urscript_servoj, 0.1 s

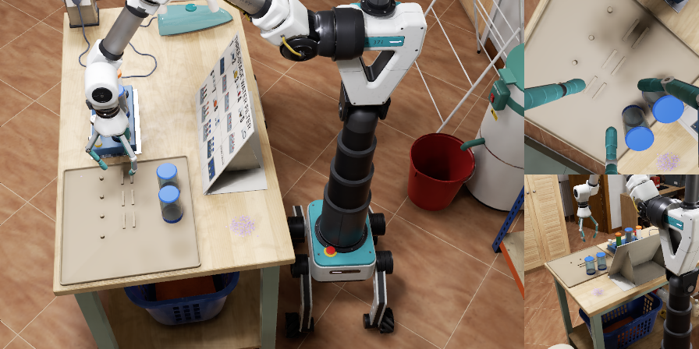R joints -11 142 -76 105 4 35 -6, 187 -692 1053, 0 0 -100, -23 97 0, 72, tips 0 -43 200, 37 21 200, -37 21 199. Torso joints 453. Base. Camera 1321 -378 2414, -62 4 -78, 5 100 1
servoj([-0.1994, 2.4801, -1.3194, 1.8393, 0.0770, 0.6068, -0.0993])
rq_move(150)
set_thumb([0.000, -0.043, 0.200])
set_index([0.037, 0.021, 0.200])
set_middle([-0.037, 0.021, 0.199])
set_torso([0.453])
set_base([0.000, 0.000, 0.0000])

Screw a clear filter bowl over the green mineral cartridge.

servoj([-0.1303, 2.4747, -1.2482, 1.8987, -0.1202, 0.5682, -0.3428])
rq_move(149)
